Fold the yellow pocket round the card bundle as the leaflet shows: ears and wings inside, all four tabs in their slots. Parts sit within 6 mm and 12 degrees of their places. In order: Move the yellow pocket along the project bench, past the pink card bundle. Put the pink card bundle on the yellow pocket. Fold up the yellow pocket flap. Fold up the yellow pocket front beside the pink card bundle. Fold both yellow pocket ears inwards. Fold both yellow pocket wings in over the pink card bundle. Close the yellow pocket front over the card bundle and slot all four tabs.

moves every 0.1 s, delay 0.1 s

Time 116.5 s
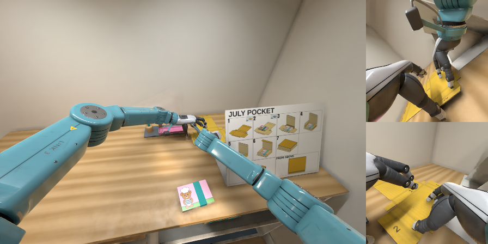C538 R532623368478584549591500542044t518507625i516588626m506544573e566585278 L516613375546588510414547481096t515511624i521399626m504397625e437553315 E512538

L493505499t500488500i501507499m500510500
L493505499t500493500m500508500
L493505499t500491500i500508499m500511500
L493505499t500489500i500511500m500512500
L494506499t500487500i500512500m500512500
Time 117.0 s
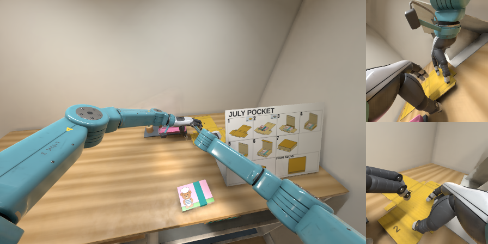C538 R532623368478584549591500542044t518507625i516588626m506544573e566585278 L512616374546588510414547481072t515497624i521410625m504410625e434554315 E512538

L495506499t500488500i500512500m500512500
L494506499t500489500i500512500m500512500
L493506499t500490500i500512500m500512500
L494507500t500491500i500512500m500512500
L497508500t500491500i500511500m500512500
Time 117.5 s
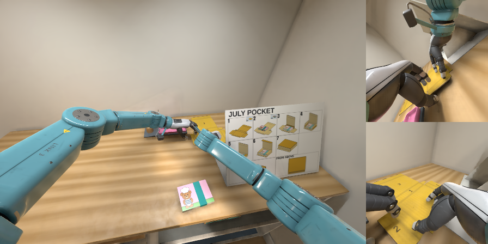C538 R532623368478584549591500542044t518507625i516588626m506544573e566585278 L509618374546588510414547481035t515479624i521429625m504429625e431556315 E512538

L503507501t500490500i500505500m500505500
L508505502t500494500i500502500m500502500
L511503502t501493498i500506498m500503499
L510501502t500499500i500502500m500503500
L509500503t500495499i500504499m500502499
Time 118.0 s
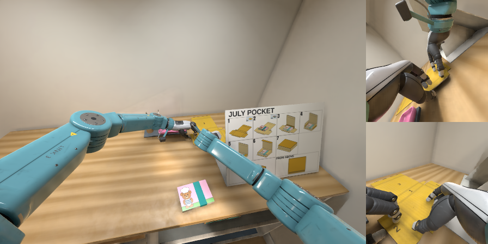C538 R532623368478584549591500542044t518507625i516588626m506544573e566585278 L512621374546588510414547481015t516468624i521439625m504438625e434558314 E512538

L507500503t501486496i499507498m500504498
L504501501t502476491i499515495m500507497
Lt502483493i499510496m500505498
L501500501t499510503i501493502m500497502
Lt499510504i501495502
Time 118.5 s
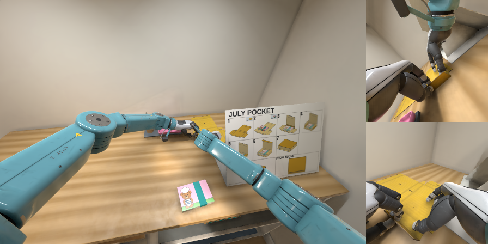C538 R532623368478584549591500542044t518507625i516588626m506544573e566585278 L514621375546588510414547481000t516457621i520445623m504444623e438559314 E512538

Lt500498500i500503500m500500501
Lt502481492i499513495m500506497
Lt503472488i499518493m500510496
Lt503479490i499514494
hold
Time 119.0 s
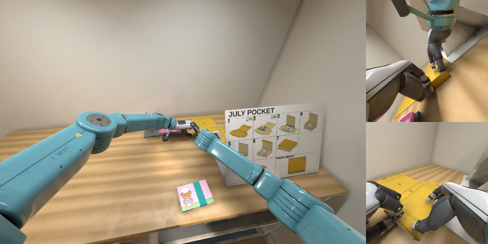C538 R532623368478584549591500542044t518507625i516588626m506544573e566585278 L514621375546588510414547481000t516457621i521446624m504445623e438559314 E512538

Lt503480491i499515493m500506498
Li500516493
hold
Lt502479490m501507497
hold
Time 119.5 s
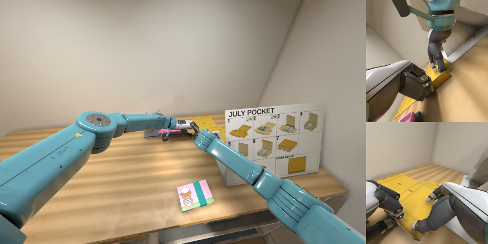C538 R532623368478584549591500542044t517507625i516588626m506544573e566585278 L514621375546588510414547481000t516458622i524447624m504446623e438559314 E512538

hold
R502497498
R502488495
R496478484
R488474473t500498499i500502499m500500501e510501497
R481471467502496498500e509501497
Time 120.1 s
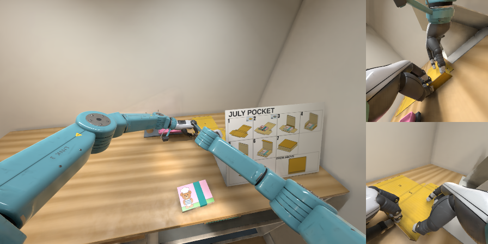C538 R532618365478585548591500542047t515504625i515589626m506544573e569585277 L514621375546588510414547481000t516458622i524447624m505446624e438559314 E512538

R476466466504492495500t500495500i500505500m500500501e507499499
R475462466506489494500t500490500i500510500e506497501
R476459468507487493500t500486499i500510500e506493503 Lt502478490i496516492
R480456472507486493500t500489498i500510498e506488506 L499497499
R485453476507486493500e507484508 L499493499
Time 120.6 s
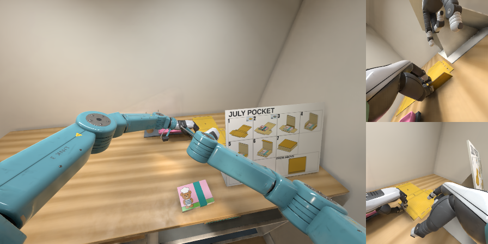C538 R520599347477582552583489555063t515494624i515600625m506544574e573584277 L514621375546588510414547481000t516458622i523447624m505446624e438559314 E512538

R492449479508486492500e510480509 L498488499501500495500
R499447483508486492500e514476509 L496484498502500490500
R509448488507487493500e522475506 L495482496503500488500
R517449493507487493500e529474502 L495481496503500488500
R525454498507487493500e536477495 L496482497502500488500
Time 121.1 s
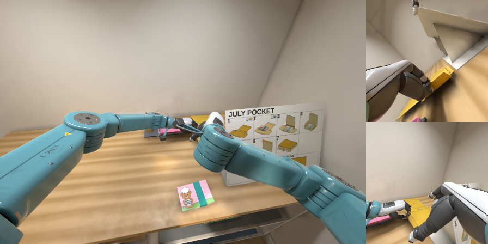C538 R518572337474577558564470570069t515488623i515602625m506544574e580573281 L513614374556582513420557482000t515458622i519447624m504446624e430559314 E512538

R530462502507488494500e539481489 L496485497502500488500
R530471504506489495500 L496487497502500490500
R526479505505491496500 L497490497502500492500
R516488503 L499493498
R506496501501499499500
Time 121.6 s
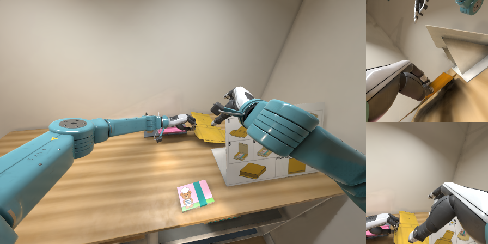C538 R532553338469574560544455577070t515488623i515602625m506544574e599564276 L512605372570569516433572485000t515458622i519447624m504446624e423562311 E512538

hold
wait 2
L500500500
hold
L500500499
hold
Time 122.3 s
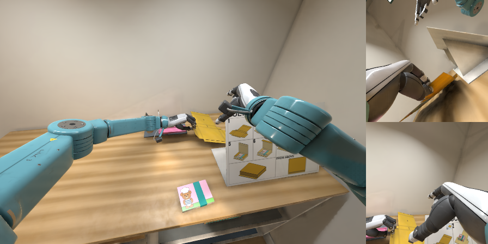C538 R533552338470573561543454577070t515488623i515602625m506544574e600563275 L512605372571568516433573485000t515458622i519447624m504446624e423562311 E512538

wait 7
Lt503479490m500508496
hold
hold
hold
hold
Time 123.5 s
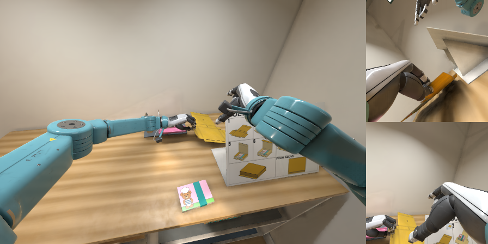C538 R533552338470573561543454577070t515488623i515602625m506544574e600563275 L512605372571568516433573485000t515458622i519447624m504446624e422562311 E512538

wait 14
L492493501500500498500
L483486501501500497500
L476478497501500495500
L472473490501501494500
L466470483501502494500
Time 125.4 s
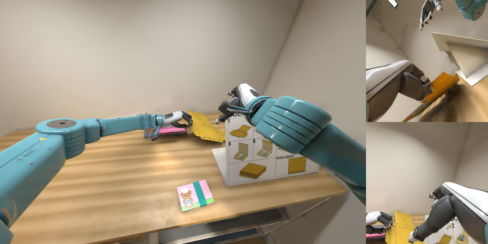C538 R533552338469573561543454577070t515488623i515602625m506544574e600563275 L506599371574565517436576485000t515458622i519447624m504446624e416561310 E512538

L463470478501503494500
L462476471501503495500
L463482464501504496500e459487474
L466489458t502479491
L469494454500502499500
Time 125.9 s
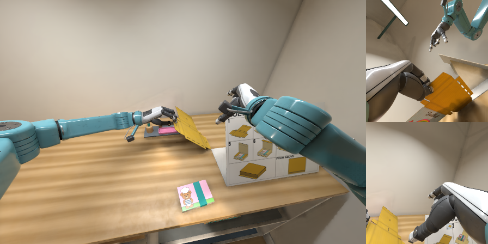C538 R533552338469573561543454577070t515488623i515603625m506544574e600563275 L487585358580558515443582490000t515458622i519447624m504446624e394554299 E512538

L469499452500502500500
L467501452
L465505453499500501500
L464507454
L462511457499500502500
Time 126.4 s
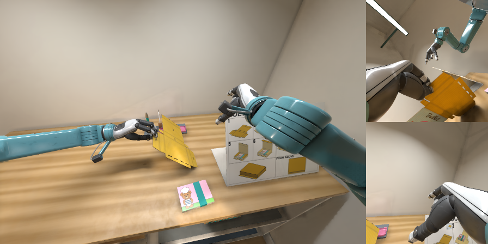C538 R533552338469573561543454577070t515488623i515603625m506544574e600564275 L469584333580558514443582490000t515458623i519447624m504446624e374550277 E512538

L459514462499500504500
L457519466499499506500
L456524469498499507500
L457527473498500508500
L458529477498500509500e496494476
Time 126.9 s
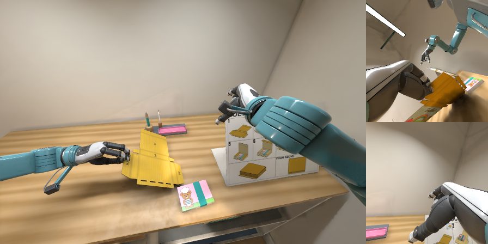C538 R533552338469573561543454577070t515488623i515603625m506544574e600564275 L447592313575564516437577488000t515458623i519447624m504446624e366543254 E512538

L463531482497499511500
L469531486497499512500
L476531490497500513500
L483530494497500514500
L491527498497500513500
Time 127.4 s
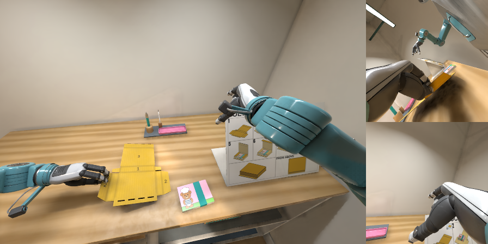C538 R533552338469573561543454577070t515488623i515603625m506544574e600563275 L429608303561578514424563484000t515458623i519447624m504446624e365541246 E512538

L497523499497500511500
L499517500498500508500
L500512500499500506500
L500507500
hold
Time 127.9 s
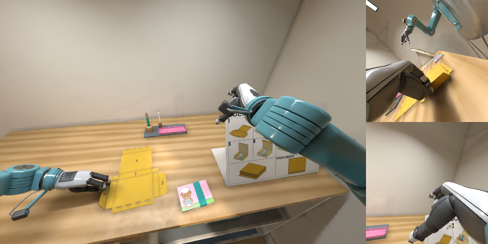C538 R533552338470573561543454577070t515488623i515603624m506544574e600563275 L426620303547588510414548481000t515458623i519447624m504446624e365541249 E512538

hold
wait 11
Lt501479490
hold
hold
hold
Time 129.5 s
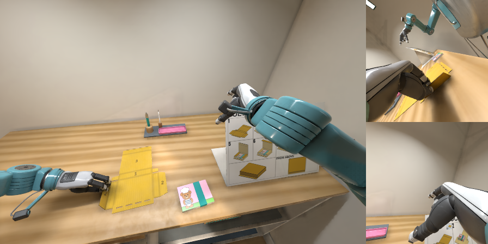C538 R533552338470573561543454577071t515488623i515604624m506544574e600563275 L426621303546588510414547481000t515458623i519447624m504446624e365541249 E512538

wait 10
L501499500t501482492i500514494m501506497
L502498500t500492497i501506498m500503499
L500497500t500501500i501500500m500499500
L497495499i501500500
L493492499i499499500
L490489498499499500500i499500500
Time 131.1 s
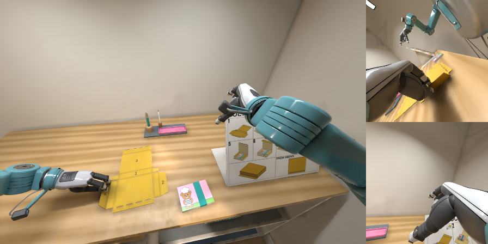C538 R533552338470573561543454577071t515488623i515604624m506544574e600563275 L426619303546588510414547481000t515460623i520446625m504445624e365540248 E512538

L485483499496493501500t500501500i500498500m500498500
L481478500492486502500t500509500i500491500m500491500e500486472
L479475502490482503500t500519501i501482500m500482501
L481474504490482502500t501522501i501480501
L484475506490483502500t500521501i501480501m500484501
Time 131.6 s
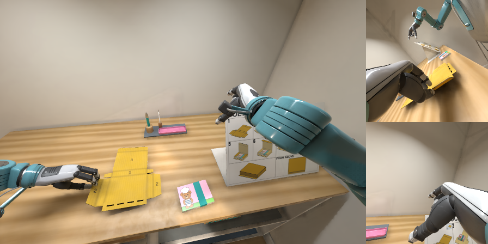C538 R533552338469573561543454577071t515488623i515604624m506544574e600564275 L417610303542590509418542462016t515468624i519437625m504437624e365534237 E512538

L486477508491485502500t500519500i501482500m500483500
L489480508492487502500t500518500i501482500m500481501
L492483507494489501500t501517500i501484500m500479500
L496490504497493501500t501515500i501482499m500480500
Lt500514499i500487499m500485500
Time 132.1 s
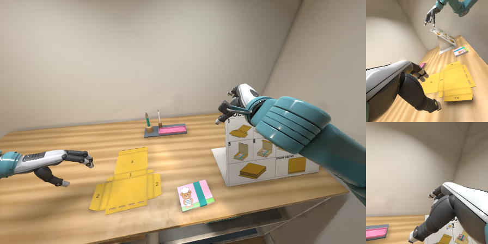C538 R533552338470573561543454577071t515488623i515604624m506544574e600564275 L410598306537593505430531436075t515498625i521407626m504409626e367524231 E512538

Lt500510499
hold
hold
hold
Li499498499m500510500
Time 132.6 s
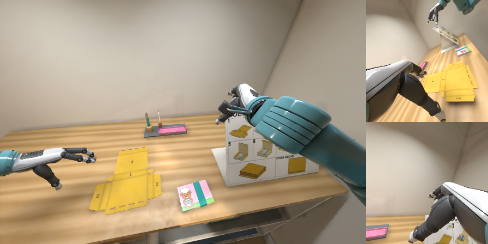C538 R533552338470573561543454577071t515488623i515604624m506544574e600563275 L410597306536593505431530434096t515513623i521396625m504394626e368523230 E512538

Li497498499m500533492
Li496498499m501554471
Li496497498m502551456
Lm504530461
Lm502510479
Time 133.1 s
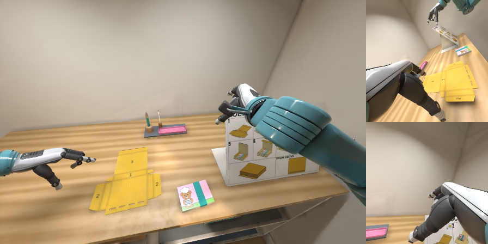C538 R533552338470573561543454577071t515488623i515604624m506544574e600563275 L410597306536593505431530434073t516512623i517396624m506452592e368523230 E512538

Lm500503493
Lm500501494
Lm500500495
hold
L500500501
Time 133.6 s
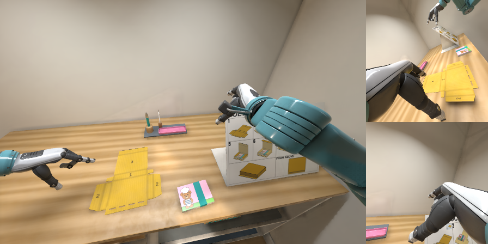C538 R533552338470573561543454577071t515488623i515604624m506544574e600563275 L410597306536593505431530434070t515512623i516398625m506457575e368523230 E512538

R502500501 L501500502 B500500501
R504500501 L503500503 B499501502
R506500500500501500500 L506500504499501500500 B498502504
R508500500 L507500505500502500500 B497503506
R510500500500502500500 L509500507500502500500 B497503508
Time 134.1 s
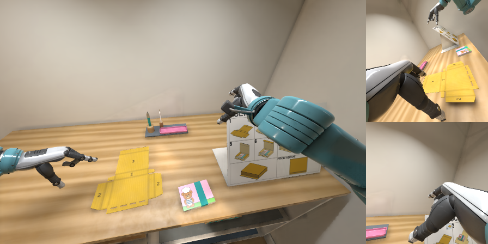C538 R535552339470573561544454577071t515488623i515604624m506544574e602564274 L411597308536593504431530434070t515512623i516398625m506457575e368523232 E512538

R513500500500502500500 L511500509500502500500 B496503509
R516500500500502500500 L514500510500502500500 B495504511
R518500500500503500500 L515500511500502500500 B494505513
R518500500500503500500e512497490 L516500513500503500500 B494506514
R520500500500503500500 L518500514500503499500 B494506515
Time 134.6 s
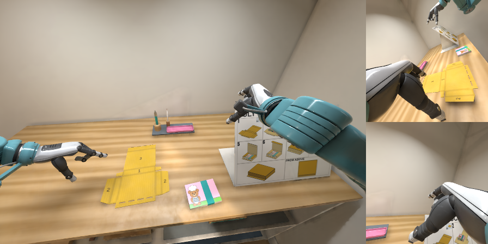C538 R543552339473573562547454575071t515488623i515604624m506544574e606564270 L418597313536593503428530437070t515512623i516398625m506457575e367525239 E512538

R524500500500504500500 L521500515500503500500 B493506516
R526500499500504500500 L523500516500504500500 B492507518
R526500498500504500500 L524500516500504500500 B491508519
R527500498500504500500 L525500517501504500500 B491508520
R528500497500504500500 L527499517501504500500 B491508521
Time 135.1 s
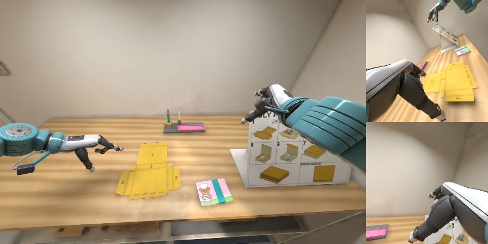C538 R557553338477573564552454572071t515488623i515604624m506544574e614564263 L430597321536593500424530442070t515512623i516398625m506457575e367531251 E512538

R530500497500505500500e516495481 L529499517500504500500 B491508522
R531500496500505500500 L530500517500505500500 B490508522
R531500496500505500500 L530500517500505500500 B490509523
R532500495500505500500 L531500516500505500500 B490509523
R533500495500505500500 L532500517500504499500 B490509523
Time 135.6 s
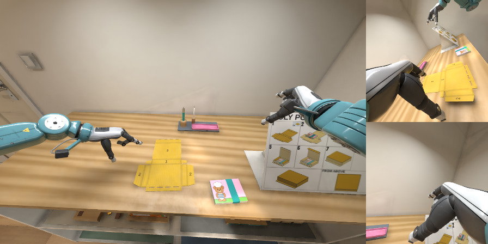C538 R573553337482573566558454567071t515488623i515604624m506544574e622562252 L446597330536593496419530450070t515512623i516398625m506457575e369545265 E512538

R533500493500505500500 L533500516501504499500 B490509524
R533499492500505500500 L533500515501505500500 B489510524
R532500492500505500500 L533500515500505500500 B489510524
R531500492500505500500 L533500514500505500500 B490509523
R531500492500505500500e510488475 L533500513501505500500 B490509523
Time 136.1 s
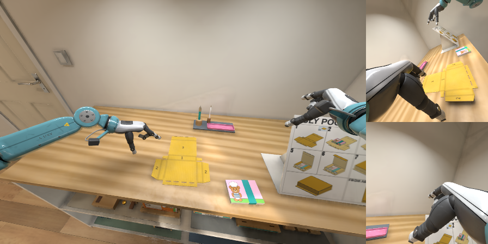C538 R591552333488573567564454561071t515488623i515604624m506544574e629559238 L464597339537593493415530457070t515512623i516398625m506457575e379560280 E512538

R531501492500505500500 L533500512500504500500e523510526 B490509523
R529500491500504500500 L531499511500504500500 B490508522
R528499490500504500500 L531499511501504500500 B491508521
R528500490500505500500 L531500510501504500500 B491508521
R526500491500505500500 L529500509500504500500 B491508520
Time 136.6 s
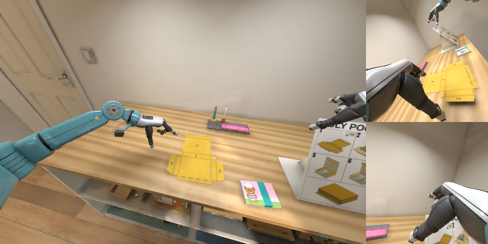C538 R607552328494573568569454556071t515488623i515604624m506544574e633553225 L481597345536593491412530464070t515512623i516398625m506457575e391566293 E512538

R524500491500504500500 L526500508500504500500 B492507519
R523500491500503500500 L526500506500503500500 B493507517
R522501491500503500500 L525501506500503500500 B493506516
R519500492500503500500 L522500506500503500500 B493506515
R517500492500503500500 L519499505501503500500 B494506514
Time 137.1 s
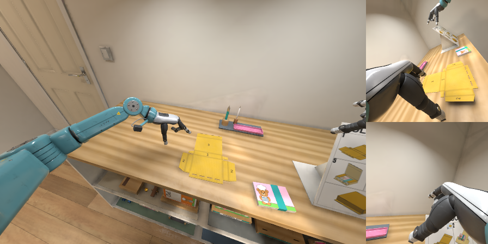C538 R620552323499573568573454551071t515488623i515604624m506544574e634547214 L495597349535593488409530470070t515512623i516398625m506457575e404569301 E512538

R515500493500503500500 L517499504501502500500 B495505512
R513500494 L516501503500502500500 B495504510
R511500495500502500500 L514501503 B496503509
R509500495 L511499502500501500500 B497503507
R507501497500501500500 L508500502500501500500 B498502506
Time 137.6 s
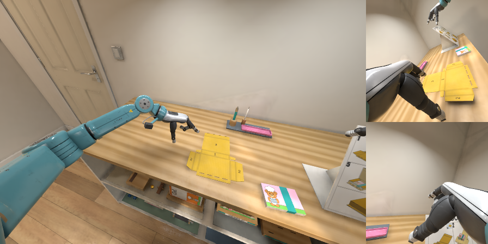C538 R627552320502573568575454547071t515488623i515604624m506544574e634542208 L503597351534593487408530474070t515512623i516398625m506457575e412569306 E512538

R505500498 L505500501500501500500 B498501504
R503500499 L503500500
hold
hold
hold
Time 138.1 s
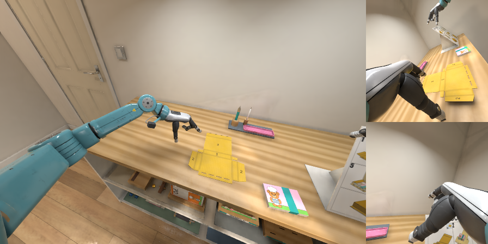C538 R629552319502573568575454547071t515488623i515604624m506544574e633541206 L505597351534593486408530475070t515512623i516398625m506457575e414569306 E512538

L500500500
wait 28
B501503500
B505512500
B509521500
B509521500
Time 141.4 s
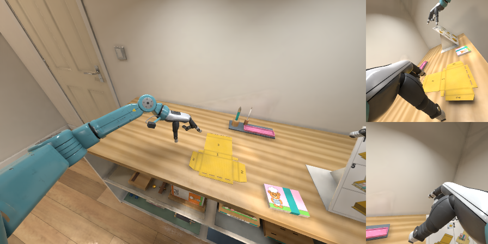C538 R629552319502573568575454547071t515488623i515604624m506544574e632541207 L505597351534593487408530475071t515512623i516397625m506457575e413569307 E512538

B504511500
hold
hold
hold
hold
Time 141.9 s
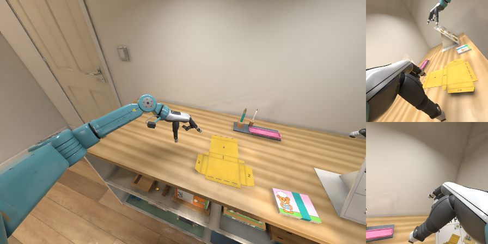C538 R629552319502573568575454547071t515488623i515604624m506544574e633541207 L505597351534593487408530475071t515512623i516397625m506457575e413569307 E512538

hold
hold
hold
hold
hold
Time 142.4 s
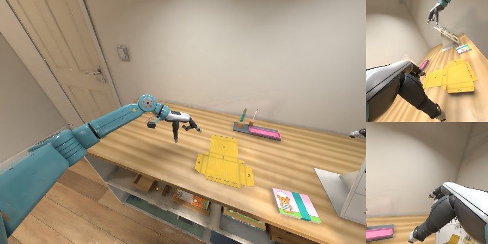C538 R629552319502573568575454547071t515488623i515604624m506544574e633541206 L505597351534593486408530475071t515512623i516397625m506457575e414569306 E512538

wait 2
L501499500500500499500
L506495499501500496500
L513489497502501491500e501503499
L519481496503501486500e501503499
L523474496503500481500e502505499
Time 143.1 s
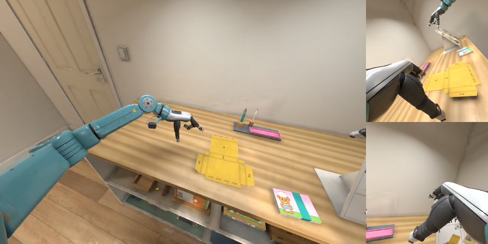C538 R629552319502573568575454547071t515488623i515604624m506544574e633541206 L508595350540591488410536476071t515512623i516396624m506457575e414570306 E512538

L526466497504499476500e502508498
L526460500504496473500e503510497
L522455504503492471500e503511496
L517452509501488470500e503512495
L510454515499483471500e504514494
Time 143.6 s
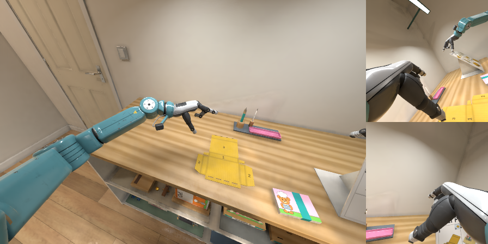C538 R629552319502573568575454547071t515488623i515604624m506544574e633541206 L522574350575566496435572476071t515512623i516396624m506457575e415573305 E512538

L502461521495479474500e504515493
L494472526491476478500e504516493
L488486530487474483500e504516492
L485501530483474490500e505516492
L485517525479477497500e505516491
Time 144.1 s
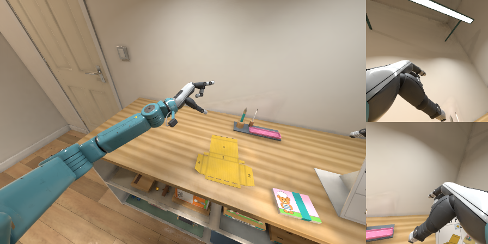C538 R629552319502573568575454547071t515488623i515604624m506544574e633541206 L523555363592531526485586451071t515512623i516396624m506457575e417580302 E512538

L486533517476481503500e505515491
L488542507475485508500e504514491
L490547497474489512500e503512493
L492549489474494514500e502510494
L494546481476499514500e502508494
